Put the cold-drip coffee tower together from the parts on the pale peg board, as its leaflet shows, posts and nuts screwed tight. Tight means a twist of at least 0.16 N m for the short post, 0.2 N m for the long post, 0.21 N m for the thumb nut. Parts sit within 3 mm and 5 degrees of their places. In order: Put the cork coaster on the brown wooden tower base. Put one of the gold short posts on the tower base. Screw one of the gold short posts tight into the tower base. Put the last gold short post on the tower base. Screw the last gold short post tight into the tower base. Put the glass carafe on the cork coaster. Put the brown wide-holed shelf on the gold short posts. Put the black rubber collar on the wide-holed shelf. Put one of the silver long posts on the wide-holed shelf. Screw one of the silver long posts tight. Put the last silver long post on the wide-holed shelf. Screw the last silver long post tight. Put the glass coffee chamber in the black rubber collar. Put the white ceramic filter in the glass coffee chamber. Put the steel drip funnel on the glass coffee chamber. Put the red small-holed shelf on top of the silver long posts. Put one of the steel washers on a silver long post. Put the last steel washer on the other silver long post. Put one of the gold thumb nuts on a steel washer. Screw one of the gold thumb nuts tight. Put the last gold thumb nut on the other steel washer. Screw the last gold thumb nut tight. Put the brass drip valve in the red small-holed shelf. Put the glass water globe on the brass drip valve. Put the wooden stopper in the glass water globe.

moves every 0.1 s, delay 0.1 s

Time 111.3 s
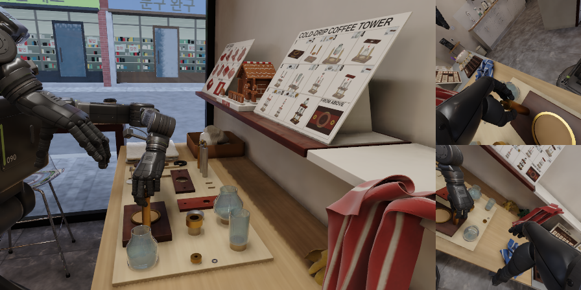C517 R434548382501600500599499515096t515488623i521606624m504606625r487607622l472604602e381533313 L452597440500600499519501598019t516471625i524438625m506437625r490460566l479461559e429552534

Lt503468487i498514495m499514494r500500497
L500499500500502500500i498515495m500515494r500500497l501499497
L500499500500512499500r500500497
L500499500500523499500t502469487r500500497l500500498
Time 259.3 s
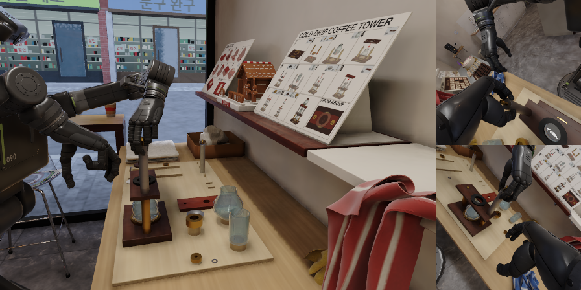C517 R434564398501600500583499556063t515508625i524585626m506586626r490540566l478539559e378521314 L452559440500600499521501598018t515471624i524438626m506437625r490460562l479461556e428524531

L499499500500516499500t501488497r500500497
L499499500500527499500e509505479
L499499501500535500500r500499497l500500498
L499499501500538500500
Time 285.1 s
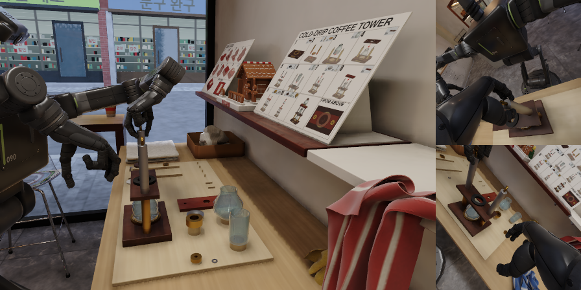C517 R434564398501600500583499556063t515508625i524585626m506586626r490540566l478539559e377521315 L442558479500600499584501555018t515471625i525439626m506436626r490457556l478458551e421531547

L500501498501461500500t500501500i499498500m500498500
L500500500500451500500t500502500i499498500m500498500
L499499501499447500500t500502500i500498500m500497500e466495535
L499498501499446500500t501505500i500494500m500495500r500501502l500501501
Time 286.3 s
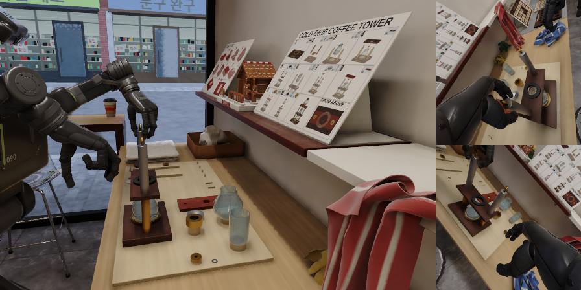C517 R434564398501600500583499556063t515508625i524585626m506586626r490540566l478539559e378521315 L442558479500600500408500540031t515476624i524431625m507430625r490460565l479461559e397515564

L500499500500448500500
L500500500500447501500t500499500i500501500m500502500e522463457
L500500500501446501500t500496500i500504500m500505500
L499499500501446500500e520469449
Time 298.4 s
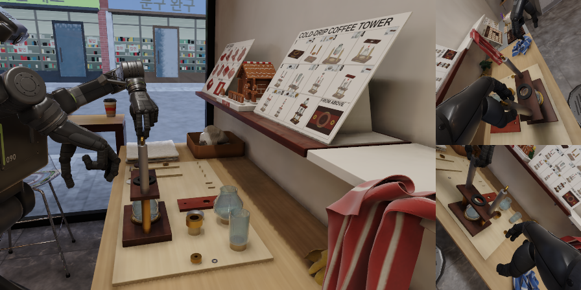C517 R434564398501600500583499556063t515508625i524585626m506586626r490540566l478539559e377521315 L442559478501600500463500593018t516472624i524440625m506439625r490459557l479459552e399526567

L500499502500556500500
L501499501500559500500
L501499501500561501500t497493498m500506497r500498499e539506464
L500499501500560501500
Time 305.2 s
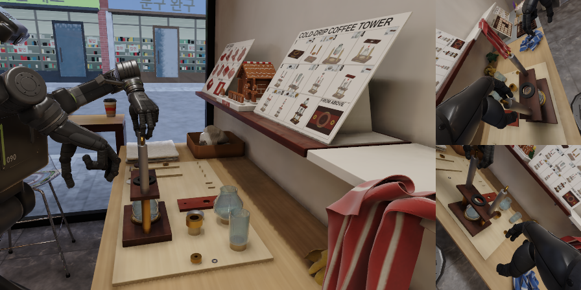C517 R434563398501600500583499556063t515508625i524585626m506586626r490540566l478539559e377521315 L442559478500600501423500563031t515476625i524430626m506431625r490460564l478460555e396519567

L501499500500449500500r500500502l501501502
L501499500500447500500
L500500500500445500500t500495500i499507500m500504501l500499502e523462454
L499500500500442500500
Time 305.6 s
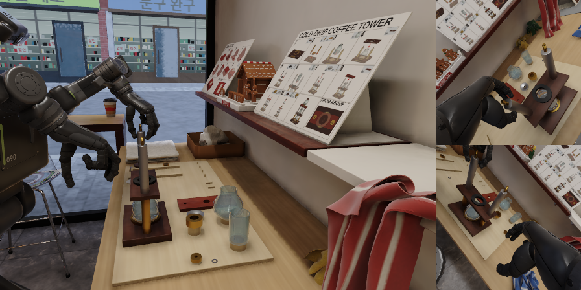C517 R434564398501600500583499556063t515508625i524585626m506586626r490540566l478539559e378521315 L443559479501600500400501494029t515475625i524431626m506431625r490460566l479462558e404505553

L499499500501439501500t500497500i500507500m500505500e522466442
L499499500501438501500t501500499i500507499m500506499e510460437
L500499500501446501500i500507499m500506499e500463445
L499498501501462500500t501500500i500501500m500505500
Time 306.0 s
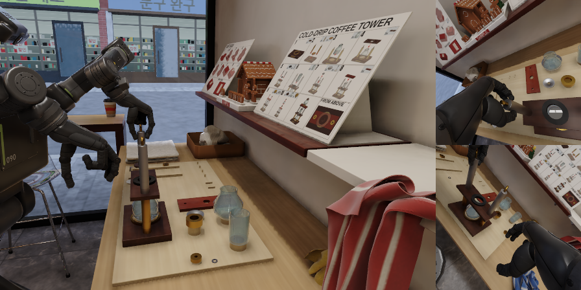C517 R434564398501600500583499556063t515508625i524585626m506586626r490540566l478539559e378521315 L443559479500600500441500420021t514474624i524439626m506438625r490460566l479461559e408489530

L498499501501483500500t500497500i500501500m500501500
L498500502500502501500t501493499i499503499m500503498r500500499l500500499
L498500501500522501500t501489497i499506498m500505497r500500497l500500497
L499500501500542500500t501492498i499505498m500504498e489507533
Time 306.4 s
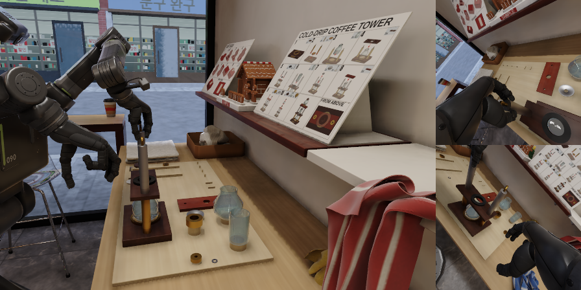C517 R434564398501600500583499556063t515508625i524585626m506586626r490540566l478539559e378521315 L443559479500600501454501411019t516473624i524440626m506438625r490460565l479461559e408489529

L499500501499556500500t499491498i499505498r500500497l501500497
L498499501499560500500t499490498i499505498r500500497l501499498
L499500501500560500500t499489497i499506498m500504498r500500497l501499498
L499500501500559500500r500500497l500500498
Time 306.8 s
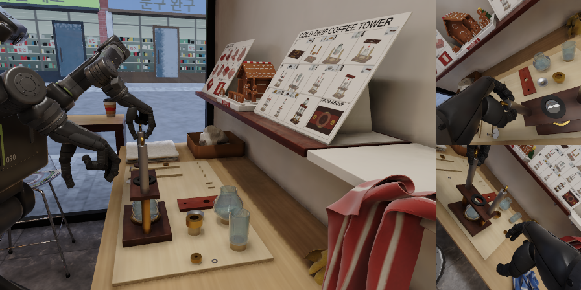C517 R434564398501600500583499556063t515508625i524585626m506586626r490540566l478539559e377521315 L443559478500600500405500470018t516472624i524440625m506438625r490460561l479460555e402499551

L499499501500556499500r500500497l500500498
L499499502499552499500l500500498
L499499502499549500500e485531526
L500499502499547500500t498490498i498507498r499499498l500499499
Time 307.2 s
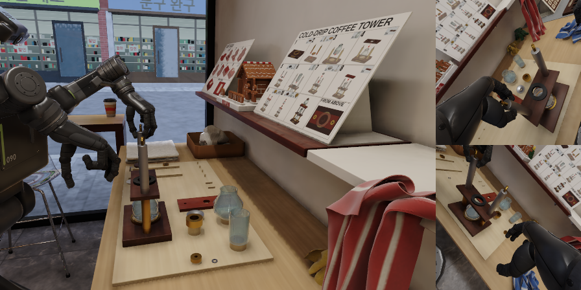C517 R434564398501600500583499556063t515508625i524585626m506586626r490540566l478539559e377521315 L442559478500600501411500546018t516472624i524440626m507438625r491460558l479460553e395514566

L500499501499546499500e503531510
L500500501499547499500e514534502
L500500502500550500500r500498499l500499499
L500500502500552500500
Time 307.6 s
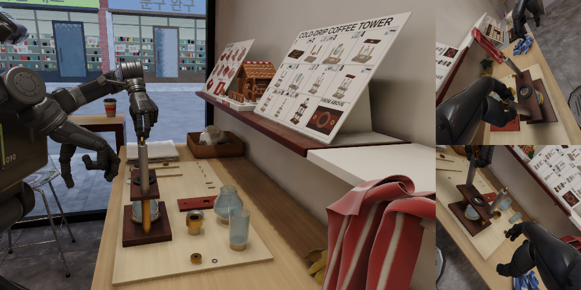C517 R434564398501600500583499556063t515508625i524585626m506586626r490540566l478539559e377521315 L442559478501600500460500592018t516471624i524440626m506438625r490459557l479459552e399526567

L501500501500556501500
L501500501500559501500e537508471
L500500501499561501500
L500500500499561500500e537503461
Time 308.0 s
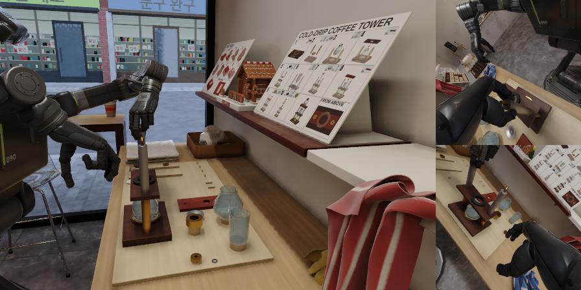C517 R434563398501600500583499556063t515508625i524585626m506586626r490540566l478539559e377521315 L442559478500600500541500591018t515471624i524440626m507437625r490458556l478458551e413530556

L500500500500549500500
L500499500500532500500
L500499500500517501500
hold
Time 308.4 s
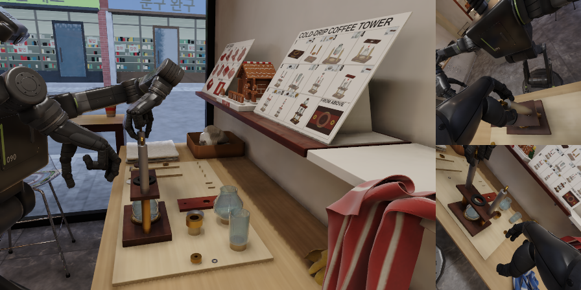C517 R434564398501600500583499556063t515508625i524585626m506586626r490540566l478539559e378521315 L442559478500600499586500551018t515471624i524440626m506438625r490458556l478458551e422531546

hold
L500499500500493500500t498492498m500505499
L500499500500482499500t499496499i500503499m500502499
L501499500500464499500t501500500i500499500m500500499e479498527
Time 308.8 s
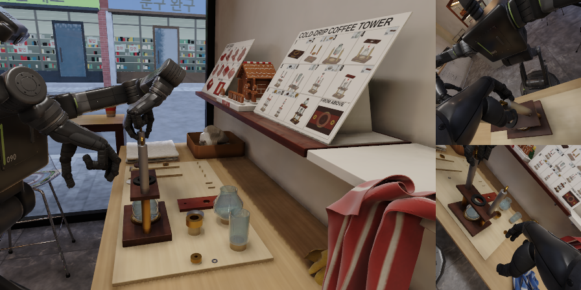C517 R434564398501600500583499556063t515508625i524585626m506586626r490540566l478539559e377521315 L442559478499600500583501555018t515472624i524440626m507437625r490458556l478458551e420531548

L501500500500449500500t501501500m500499500
L501500500500440500500t500502500i499498500m500499500e463495538
L500499500499439499500t500502500i499499500m500498500
L500498501499443499500t500504500i500497500m500496500e463490528
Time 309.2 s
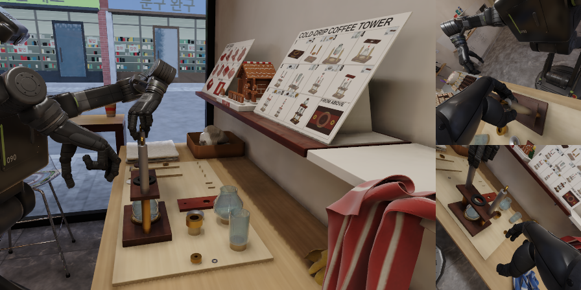C517 R434563398501600500583499556063t515508625i524585626m506586626r490540566l478539559e377521315 L442559478500600501524499597022t515473624i524436626m507436625r490458556l478458551e406529562

L499499501499445500500t500503500i500493499m500496500r500501502l500500503
L499498500499448499500t500501500i500493499m500497500r500502506l500501503e475483512
L500498500499451499500i500496499r500500505l501502506
L500498500499452499500i499500500r500501503l500501503
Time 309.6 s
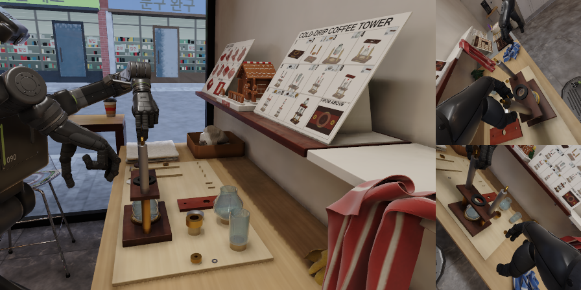C517 R434563398501600500583499556063t515508625i524585626m506586626r490540566l478539559e377521315 L442559479500600501448500585031t515476624i524430625m507431625r490459560l478459554e396522568

L499499500500452500500i500501500r500500502l500500503e501476490
L499499500500451500500i500501500r500500502l500500502
L500499500500449500500r500500502
L500499500500446500500r500500502e522464463
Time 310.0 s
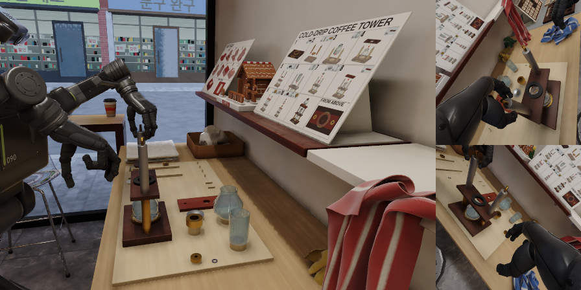C517 R434564398501600500583499556063t515508625i524585626m506586626r490540566l478539559e378521315 L442559479500600500405500531030t515476624i524430625m507431625r490459563l478460558e399512562

L500500500500444500500t500495500i500504500m500505500r500501502l501501502
L500499500501442500500e524463446
L500500500501440501500t500495500i500504500m500505500e520465442
L499499500501439501500t501500500i500504500m500505500e509462440
